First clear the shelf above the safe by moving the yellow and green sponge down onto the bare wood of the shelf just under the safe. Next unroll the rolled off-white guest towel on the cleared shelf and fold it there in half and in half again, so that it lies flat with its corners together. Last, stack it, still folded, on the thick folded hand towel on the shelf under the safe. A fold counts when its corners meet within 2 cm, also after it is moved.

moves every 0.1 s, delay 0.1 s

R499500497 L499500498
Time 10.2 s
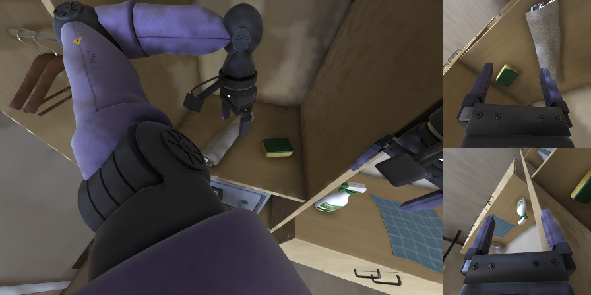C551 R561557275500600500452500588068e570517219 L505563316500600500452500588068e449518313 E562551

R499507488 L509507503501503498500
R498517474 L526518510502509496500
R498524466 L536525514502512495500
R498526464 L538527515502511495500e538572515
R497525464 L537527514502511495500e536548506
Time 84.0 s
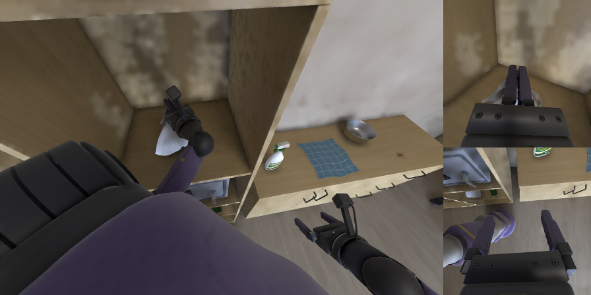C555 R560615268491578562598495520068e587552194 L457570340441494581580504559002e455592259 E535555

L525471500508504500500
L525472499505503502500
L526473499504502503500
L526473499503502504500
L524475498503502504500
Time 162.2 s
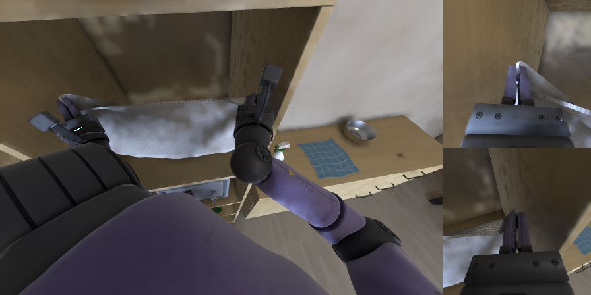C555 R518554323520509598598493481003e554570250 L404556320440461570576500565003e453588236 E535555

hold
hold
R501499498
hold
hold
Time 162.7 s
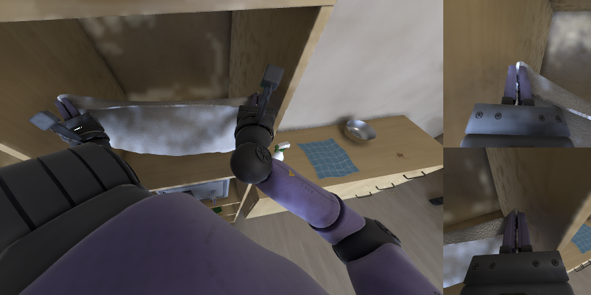C555 R519555323520509598598493480003e554570250 L404555320439461569575500566003e453588237 E535555

hold
hold
hold
hold
hold
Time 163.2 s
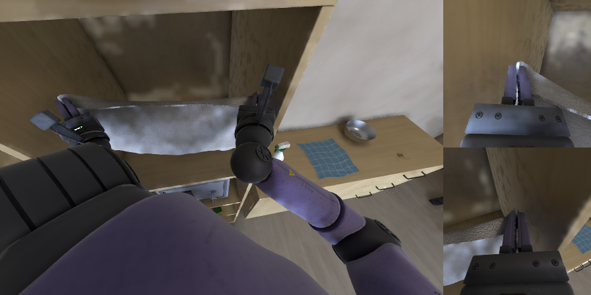C555 R519555323520509598598493480003e554570250 L404556320439461569575500566003e453588236 E535555

hold
hold
hold
hold
hold
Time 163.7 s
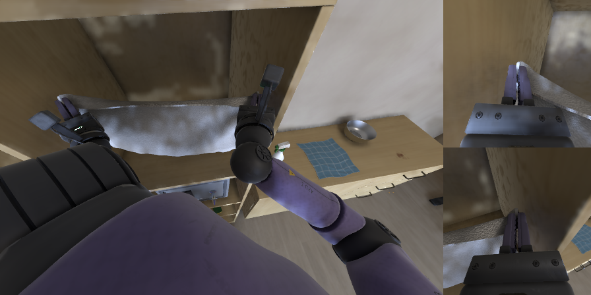C555 R519555323520509598598493480003e554570250 L404556320439461569575500566003e453588236 E535555

hold
hold
hold
hold
hold
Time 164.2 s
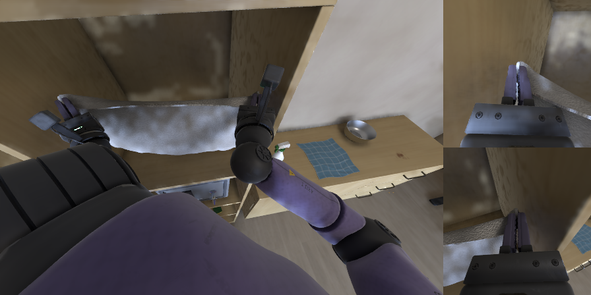C555 R519555323520509598598493480003e554570250 L404556320439461569575500566003e453588236 E535555

hold
hold
hold
hold
hold
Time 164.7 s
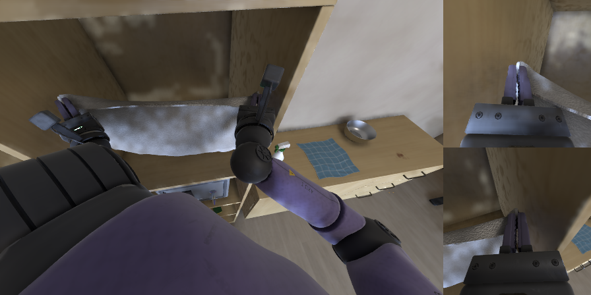C555 R519555323520509598598493480003e554570250 L404556320439461569575500566003e453588236 E535555

hold
hold
hold
hold
hold
